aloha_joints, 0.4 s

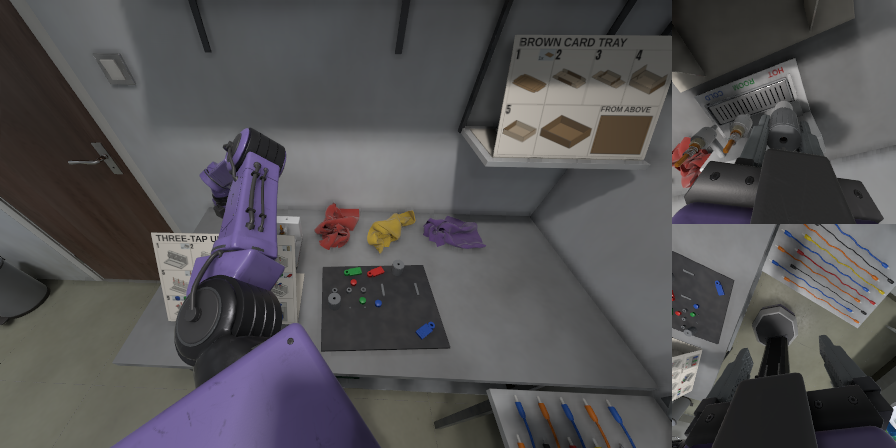R joints 168 33 40 112 -3 -99 76, 392 -161 492, 0 0 -100, 0 -100 0, 94. L joints 117 50 -63 71 69 -64 114, 178 767 157, 0 0 -100, -35 94 0, 40. Torso joints 824. Base. Head 53 45. Camera 99 65 783, 42 56 -71, 80 -60 0
[2.036, 0.870, -1.107, 1.237, 1.212, -1.125, 1.990, 0.42, 2.930, 0.580, 0.701, 1.957, -0.056, -1.720, 1.318, 1.00, 0.824, 0.000, 0.000, 0.000, 0.928, 0.791]

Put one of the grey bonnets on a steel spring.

[2.004, 0.892, -1.064, 1.221, 1.203, -1.097, 1.984, 0.34, 2.930, 0.580, 0.700, 1.957, -0.056, -1.720, 1.318, 1.00, 0.824, 0.000, 0.000, 0.000, 0.927, 0.791]
